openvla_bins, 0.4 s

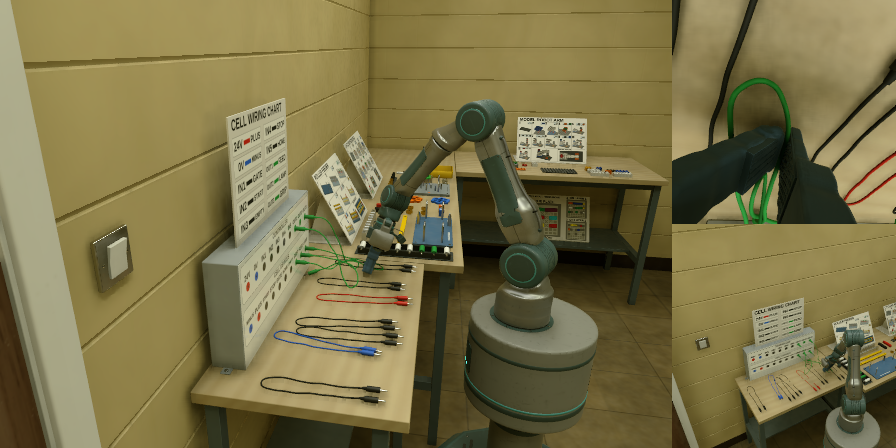R 104 148 1640, -35 93 13, -6 11 -99, 3. Base. Camera 716, 0 -94 -34

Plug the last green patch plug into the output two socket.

128 126 127 128 128 128 0 128 128 128
